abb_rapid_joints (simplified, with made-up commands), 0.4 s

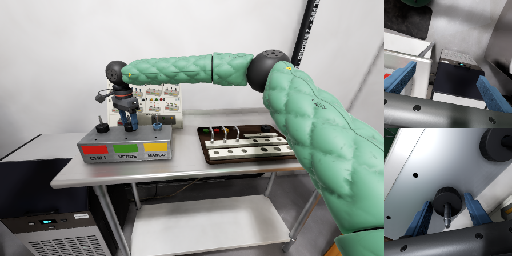R joints 111 8 -99 84 -70 86 -66, 754 199 1056, 0 0 -100, 64 77 0, 58. L joints 18 113 6 121 122 -98 31, 485 515 1201, 0 0 -100, 0 100 0, 110. Torso joints 554. Base. Head -6 27. Camera 151 -3 1342, 88 -10 -46, -10 -99 1
T_ROB_R: MoveAbsJ [110.6,7.6,-98.7,84.5,-69.5,86.3,-65.6], v10, fine, tool0;
T_ROB_R: g_MoveTo 57.9;
T_ROB_L: MoveAbsJ [17.9,113.5,6.2,121.4,122.0,-98.0,31.2], v10, fine, tool0;
T_ROB_L: g_MoveTo 110.0;
Set_torso [554.1];
Set_base [0.0,0.0,0.0];
Set_head [-6.0,27.1];

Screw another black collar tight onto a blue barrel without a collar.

T_ROB_R: MoveAbsJ [110.6,7.6,-98.8,84.5,-69.5,86.3,-65.4], v10, fine, tool0;
T_ROB_R: g_MoveTo 42.9;
Set_base [-0.1,0.2,0.0];
Set_head [-5.9,27.0];
